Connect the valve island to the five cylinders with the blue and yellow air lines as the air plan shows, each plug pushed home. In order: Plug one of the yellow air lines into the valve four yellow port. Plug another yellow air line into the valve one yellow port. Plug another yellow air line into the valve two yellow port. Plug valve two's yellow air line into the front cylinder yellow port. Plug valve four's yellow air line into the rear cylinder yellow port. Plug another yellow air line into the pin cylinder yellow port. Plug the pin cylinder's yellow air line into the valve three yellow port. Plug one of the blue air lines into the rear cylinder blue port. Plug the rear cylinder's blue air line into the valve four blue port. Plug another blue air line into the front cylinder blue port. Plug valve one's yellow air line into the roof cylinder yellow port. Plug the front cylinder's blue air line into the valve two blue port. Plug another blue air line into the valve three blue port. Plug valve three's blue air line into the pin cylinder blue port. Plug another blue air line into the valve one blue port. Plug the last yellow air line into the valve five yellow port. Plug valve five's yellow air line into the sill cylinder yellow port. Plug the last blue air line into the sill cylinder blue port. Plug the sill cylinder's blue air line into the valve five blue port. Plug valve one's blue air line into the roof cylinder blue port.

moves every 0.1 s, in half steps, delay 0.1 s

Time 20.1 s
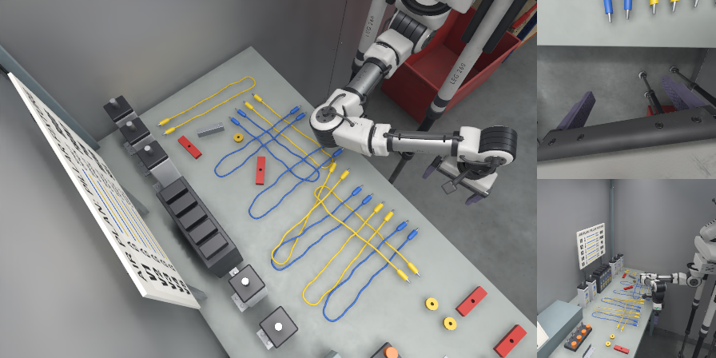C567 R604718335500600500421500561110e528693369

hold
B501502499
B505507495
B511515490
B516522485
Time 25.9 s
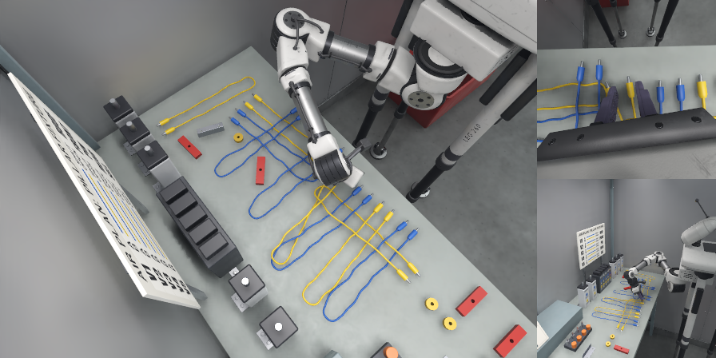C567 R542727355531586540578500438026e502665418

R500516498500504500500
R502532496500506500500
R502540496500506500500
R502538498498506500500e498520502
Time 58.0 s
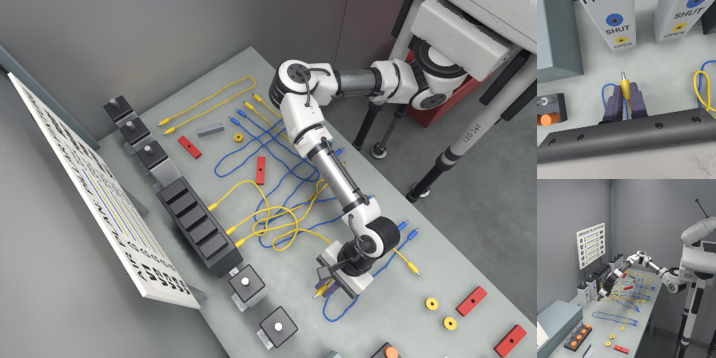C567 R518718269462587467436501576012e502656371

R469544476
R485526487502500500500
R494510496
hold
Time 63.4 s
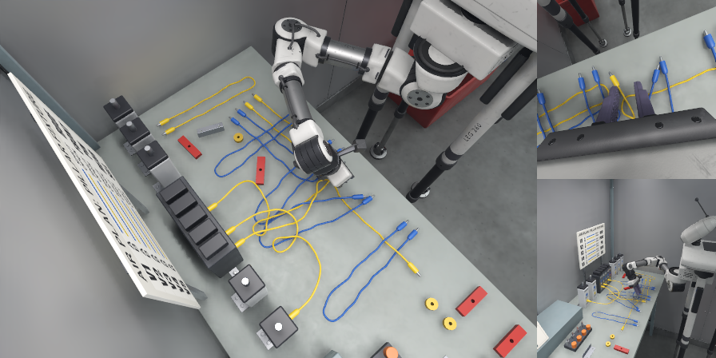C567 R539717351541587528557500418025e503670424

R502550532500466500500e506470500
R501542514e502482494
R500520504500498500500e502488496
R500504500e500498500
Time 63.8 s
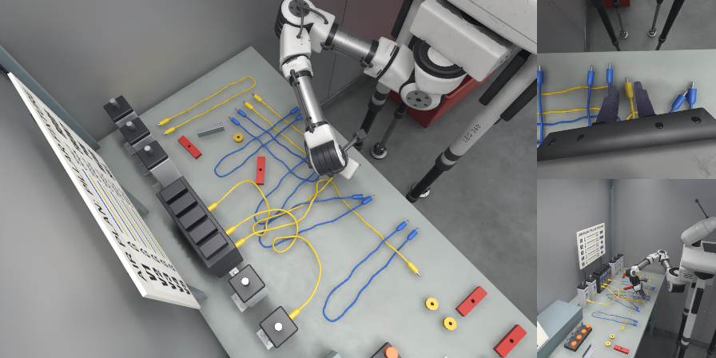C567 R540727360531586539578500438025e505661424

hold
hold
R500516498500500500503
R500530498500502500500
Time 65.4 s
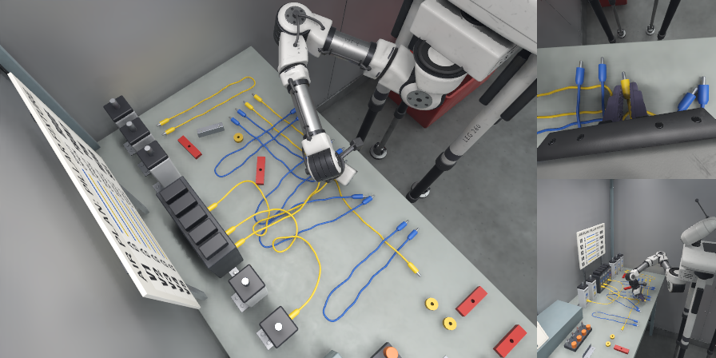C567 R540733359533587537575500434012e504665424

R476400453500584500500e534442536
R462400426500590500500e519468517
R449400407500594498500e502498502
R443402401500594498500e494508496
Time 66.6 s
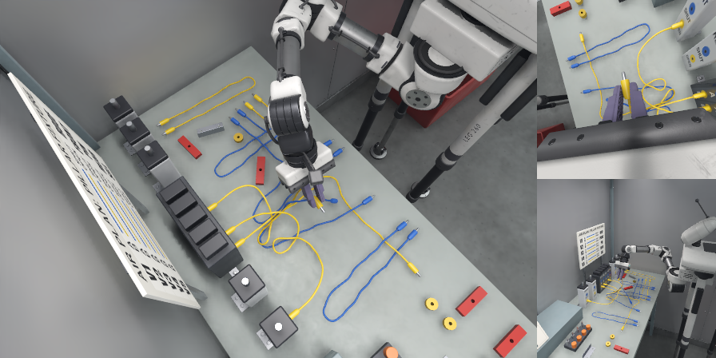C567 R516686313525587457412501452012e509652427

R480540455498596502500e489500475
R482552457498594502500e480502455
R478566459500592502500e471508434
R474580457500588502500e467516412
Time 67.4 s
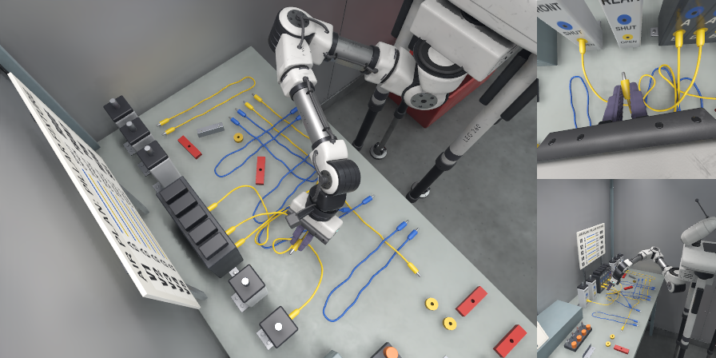C567 R505711294466587464428501569012e502653403

R458560466500514502500
R467544474
R481526487
hold
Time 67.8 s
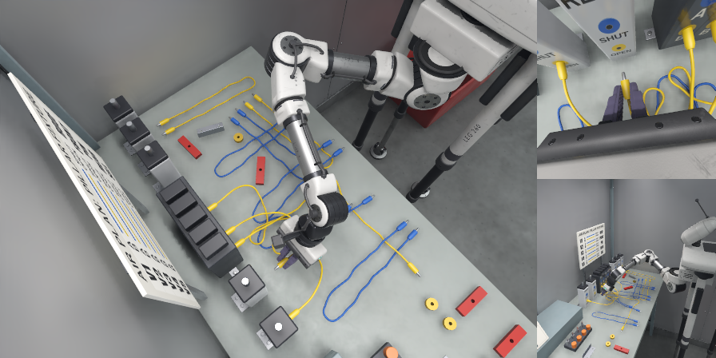C567 R496724287461586469438500578012e499659393

hold
hold
hold
hold
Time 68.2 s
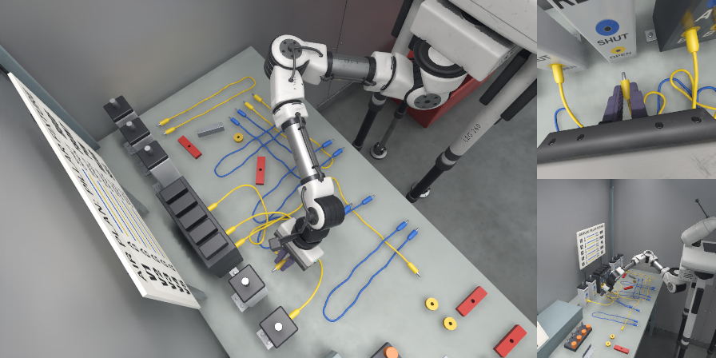C567 R495725286461586469438500578012e499660392

R487500487498500502500
R473500475496500504500
R467500472496500504500e499506482
R467498476498502504500e501498482
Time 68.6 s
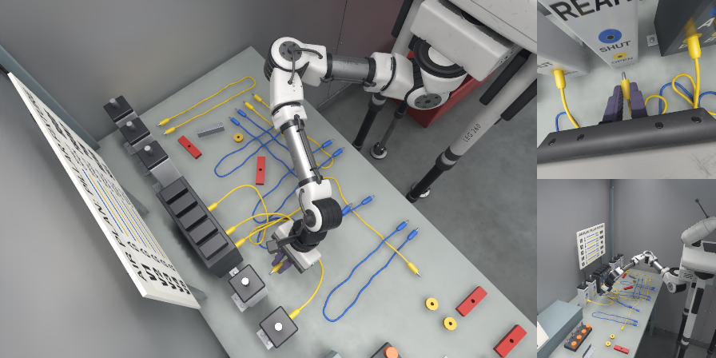C567 R493725284460586467437500578012e499661391

R471498478498500504500
R477500481
R479500483
R479500485
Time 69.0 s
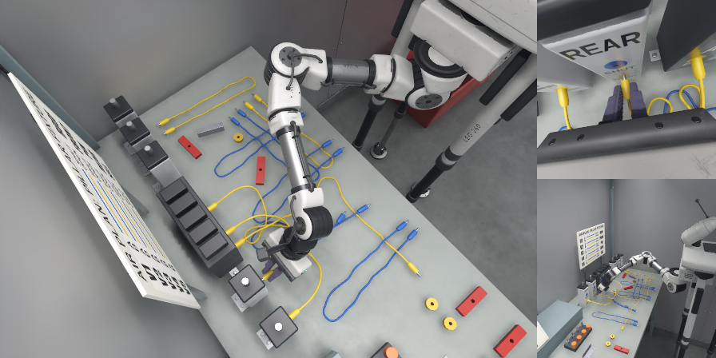C567 R487725280458584467438500578012e499662388

R481500487
R488500491
R494500496
R498500500
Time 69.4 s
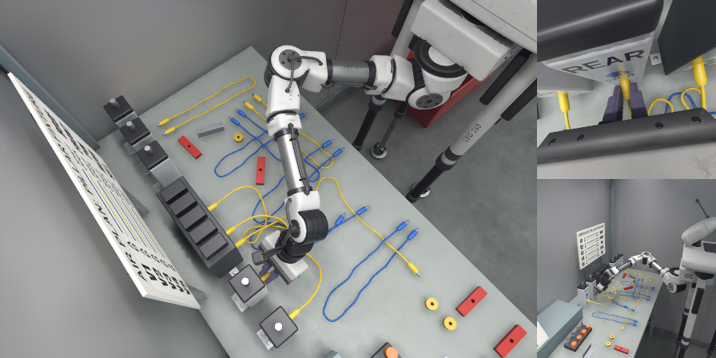C567 R486725278459585467437500578012e499662387

R500500500
hold
hold
R498500500500502500514
R498500500500502500513
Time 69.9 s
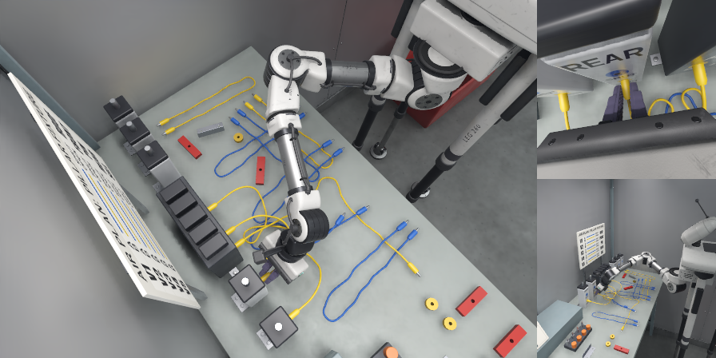C567 R486725278458584466437500578012e499662387

hold
hold
hold
hold
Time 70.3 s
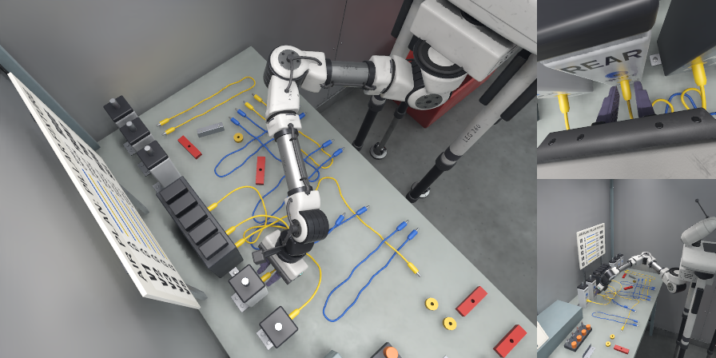C567 R485725279458584467438500579025e499662387

R508488504
R519466513e505474512
R522446531e508462532
R519434553e513454553
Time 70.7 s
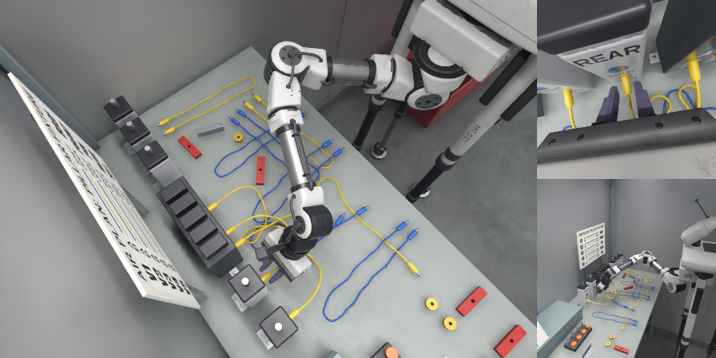C567 R488721280458584467438500579025e499660388

R498444576
R469466594
R444490605502502498500e516502609
R432502607e522506607
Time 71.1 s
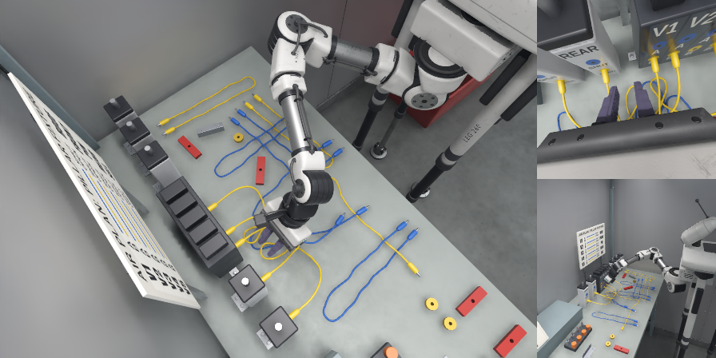C567 R485711297458584467438500579025e502654404

R428506604e527512602
R426508604500502500500e529520596
R424508604e531520586
R424506602500502498500e534518578
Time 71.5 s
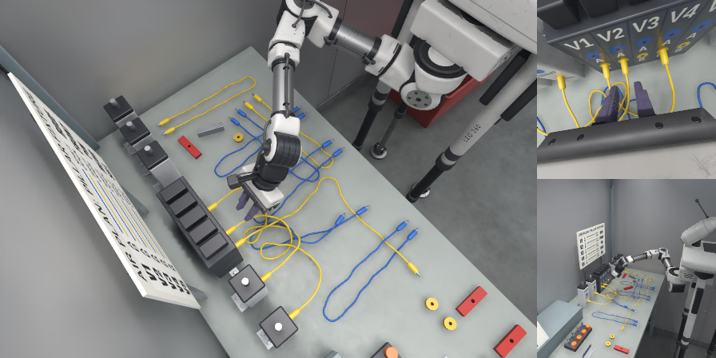C567 R470712319458585468439500579025e507657425

R424506602502502498500e532520568
R424506602e531522560
R423506600500502500500e529520552
R421504598500502500500e526518541
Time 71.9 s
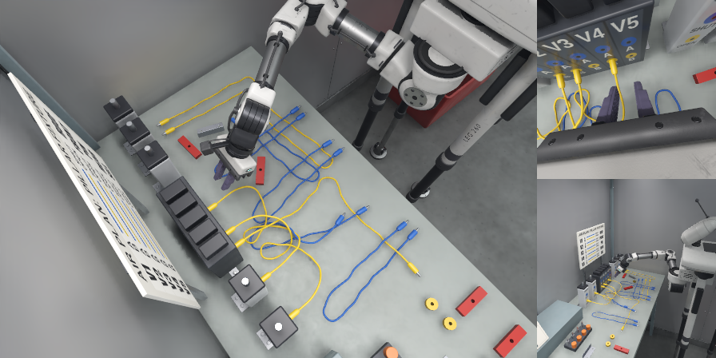C567 R454713340458585469440500580025e513661440

R423504596
R423506598502502500500
R421506600502504498500e515520523
R421506600e509516515
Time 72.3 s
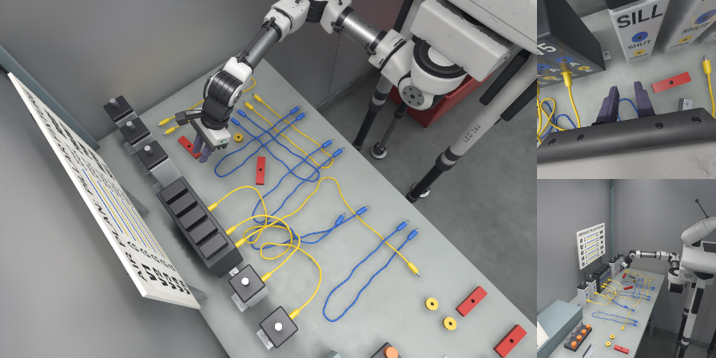C567 R437714360458586469441500581025e518666448

R423506598e505520510
R423508598500502500500e498528504
R421508598e492522496
R421508598502504500500e487518487
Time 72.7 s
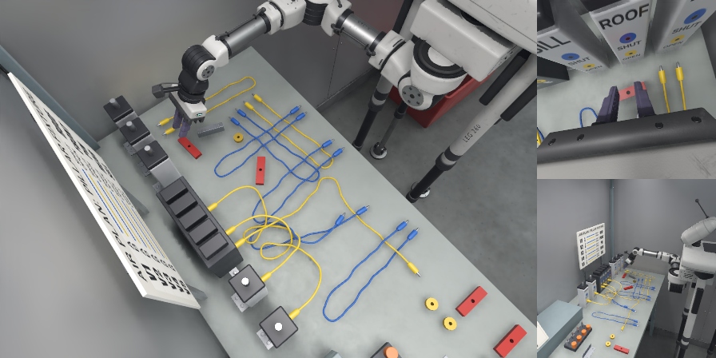C567 R421716381459586470442501581025e519671451

R425516594e481520481
R431530584e477526477
R443546563
R458552528
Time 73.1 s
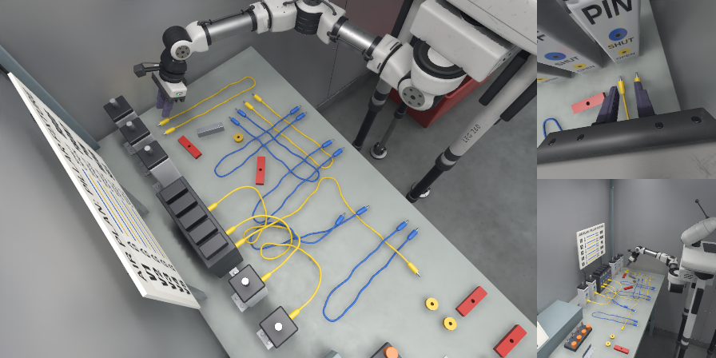C567 R406720400459586471443500582025e516676447

R476542503
R490520495
hold
hold
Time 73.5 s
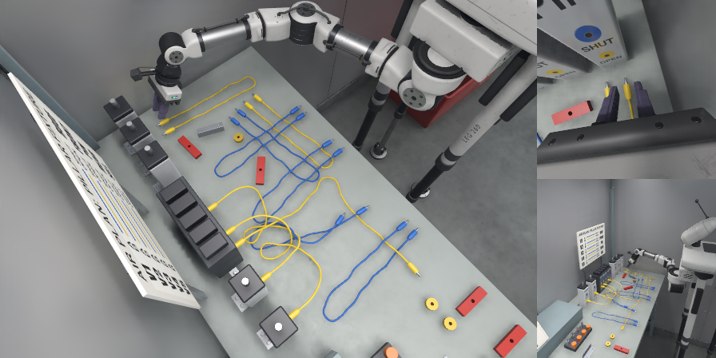C567 R401727401459586471443500582025e512681443

hold
R502516498500502500500
R506530498
R506540498
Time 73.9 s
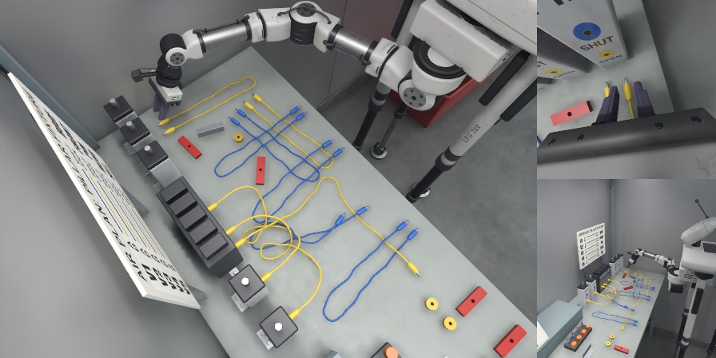C567 R402729401458586472444500583025e513681443

R504540498
R502536500e502512502
R502530500
R502516500
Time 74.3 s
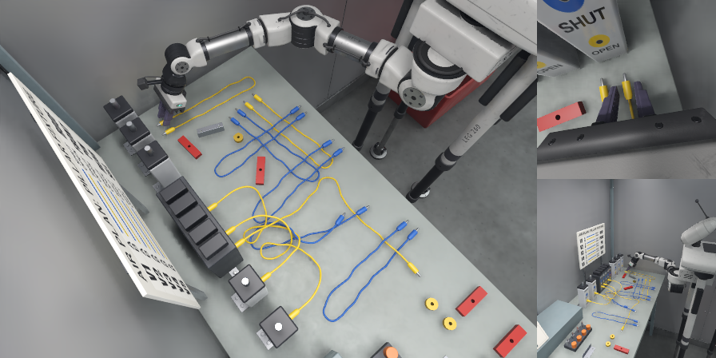C567 R402737401458586472444500583025e513685444

R502506500
hold
R500500502500500500474
hold
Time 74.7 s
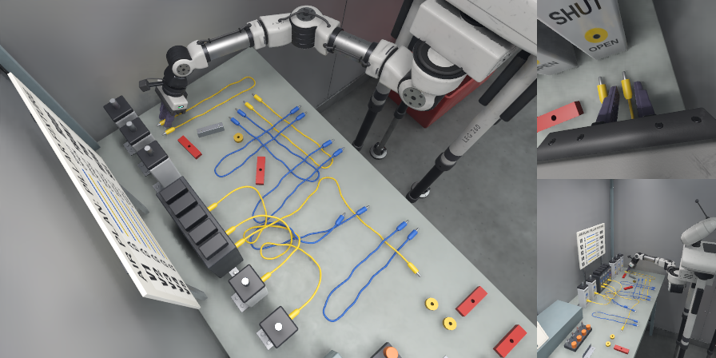C567 R403738401458586472444500583025e514686444

hold
hold
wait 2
R500496500
R502476500
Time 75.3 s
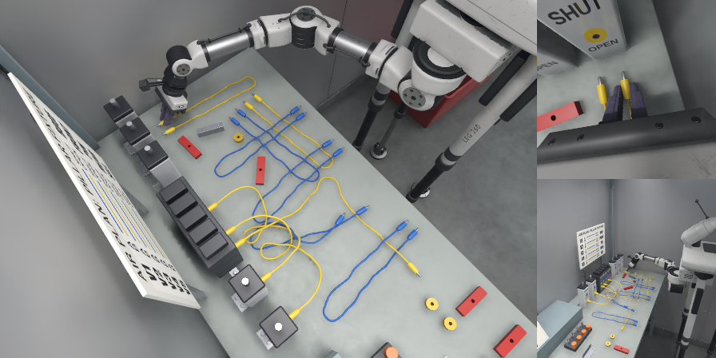C567 R403738401458586472444500583012e514686444

R506452504
R519426515
R535414524500498498500e524454531
R545418524500492498500e530456536
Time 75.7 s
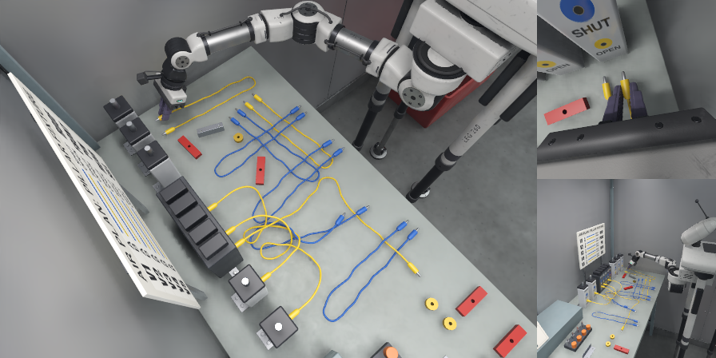C567 R404730402458586472444500583012e515682447

R541438516500486500500e530470532
R510488493500488500500
R476530471
R462550462500498498500
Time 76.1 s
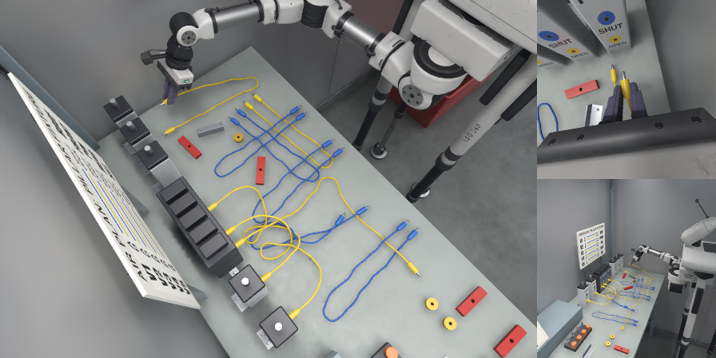C567 R411717405460586469438499579012e520676452

R469538474
R485518487
hold
hold
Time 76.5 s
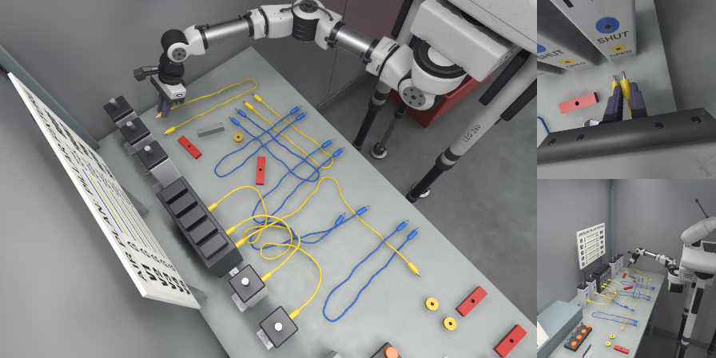C567 R405725399461587469438500578012e514680445

hold
R485500489
R471500478
R465500472
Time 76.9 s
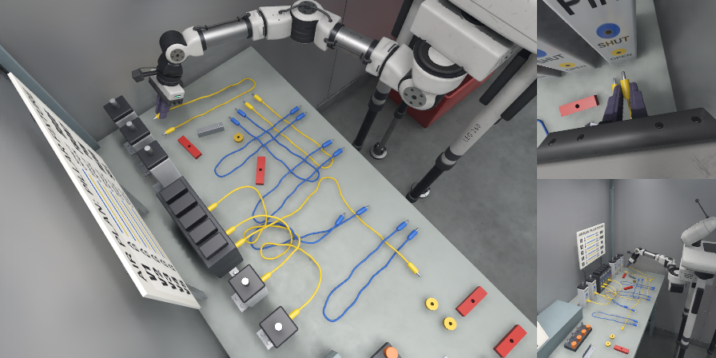C567 R402725397461587469438500578012e511680441

R467500476e476494459
R473500479e478494463
R477500483e482498467
R479500483e484502469
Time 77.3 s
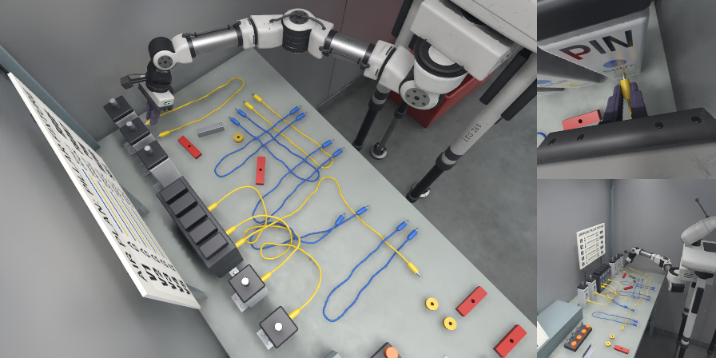C567 R397725393461587469438500578012e507680435

R477500483e484500467
R481500485e491498477
R488500491
R494500496498502506500
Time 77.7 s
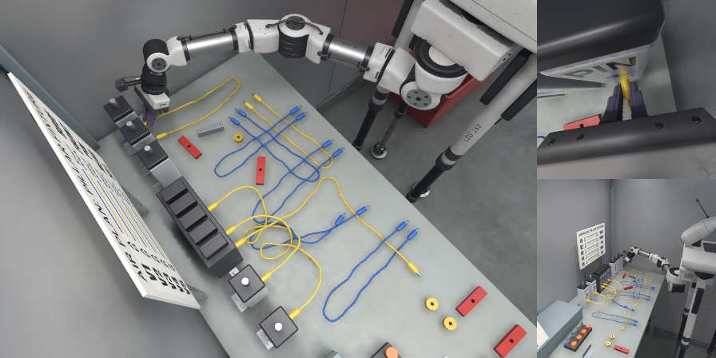C567 R395725392463588470438501578012e505679429

R498500500
R500500500
hold
hold
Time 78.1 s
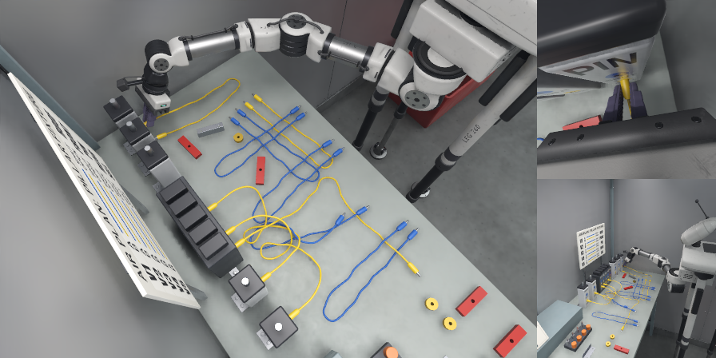C567 R395725392461587469438500579012e506680431

R498498498500500500515
R498498500500500500513
hold
hold
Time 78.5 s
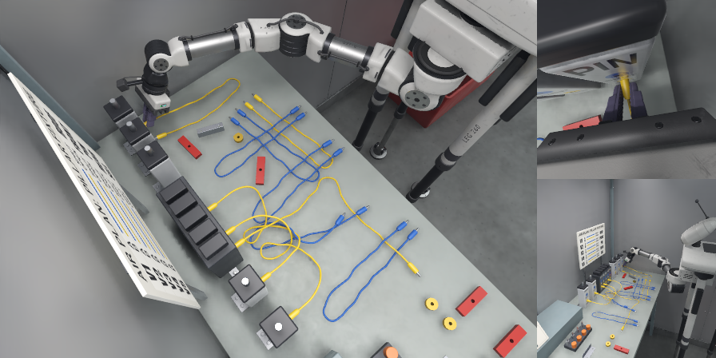C567 R395725392461587470438500579012e506680431

hold
hold
R502498500
R508478504
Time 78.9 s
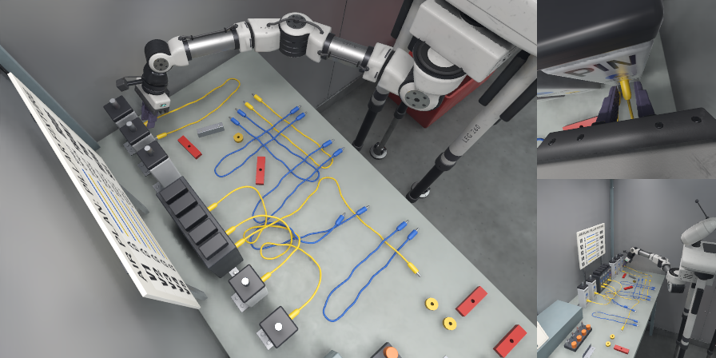C567 R395725392461587469438500579025e506680431

R518458509500502500500
R540456506500514500503
R558474497500526500496
R557506491500528500500e539482558
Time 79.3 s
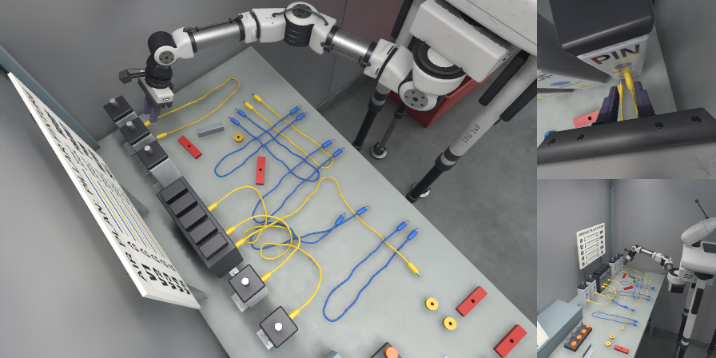C567 R400718393459587472443500582025e509676437

R541534486498522500500e524492535
R515548487498512500500
R499548490
R494530494
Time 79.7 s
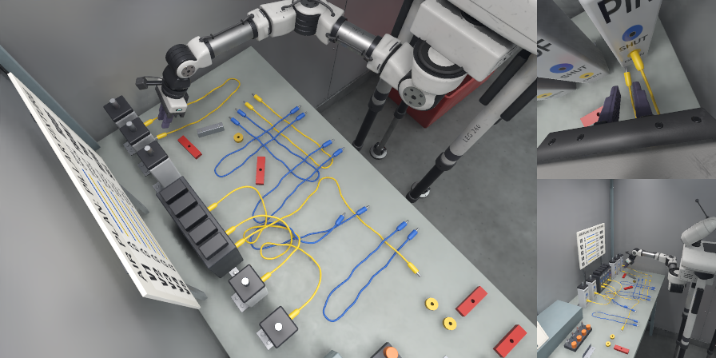C567 R407724390455586477455500589021e514674445

hold
hold
hold
R488512495500502500500
R478526491
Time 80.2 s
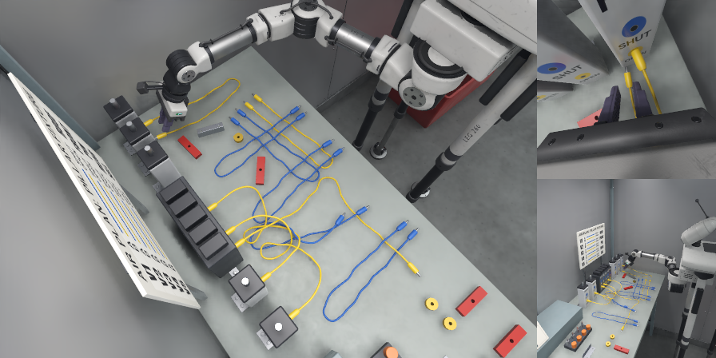C567 R407727390455586477455500589021e514677444

R479540487
R482542491
R490540495
R496532500500502500479e494510494
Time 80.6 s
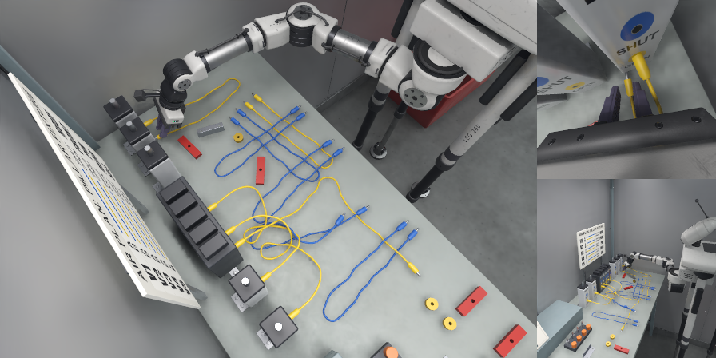C567 R403734388455586478456500590021e511681440

R500518500
hold
R502500500
hold
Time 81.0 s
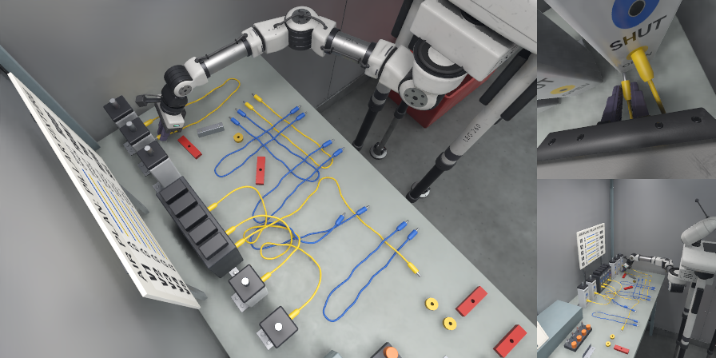C567 R402738388455586478456500590013e510682440

hold
R502496502
R510476509
R521448513500498500500
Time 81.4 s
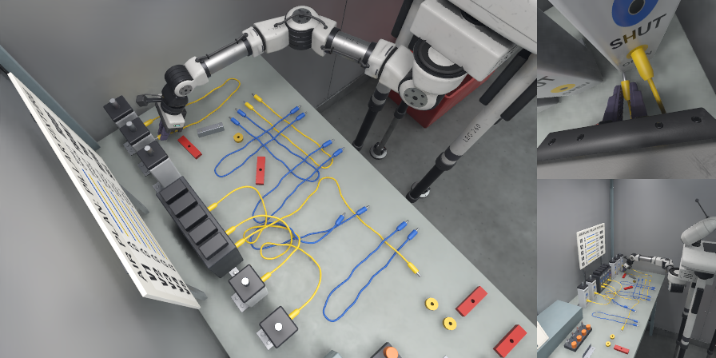C567 R403738388455586478456500590012e510682440

R537414520500496500500e528454538
R549388525500492500500e534438542
R551372521500490498500e536434536
R545366512500492498500e529436522
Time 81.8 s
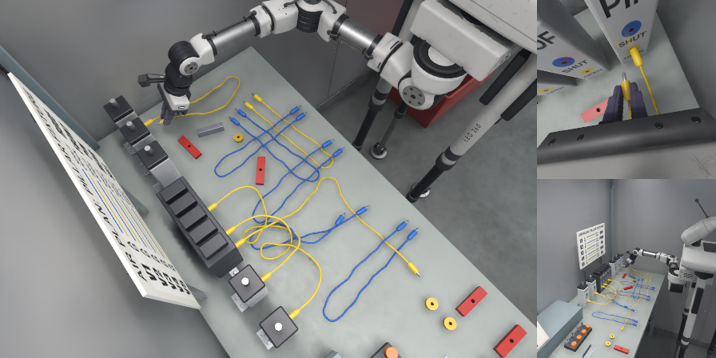C567 R411719392455586477453500588012e516674447

R532362504500492500500e520438507
R522358497500494500500e509436490
R514354493500494498500e501432476
R513354489500494498500e498432466
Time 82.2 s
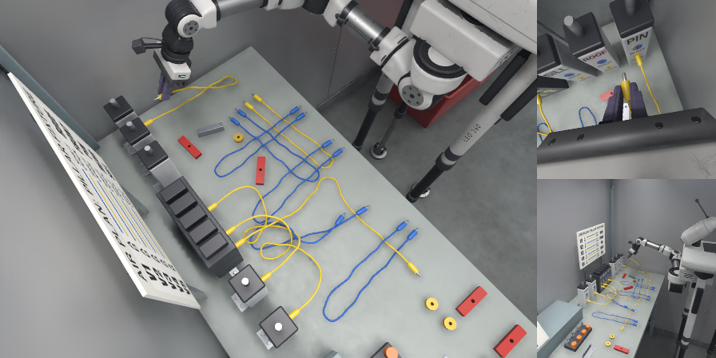C567 R417690393457586474449500586012e521661450

R513356483500494500500e496434462
R517360475e490452457
R533372454500494500500e482470457
R548396434500494500500e488476463
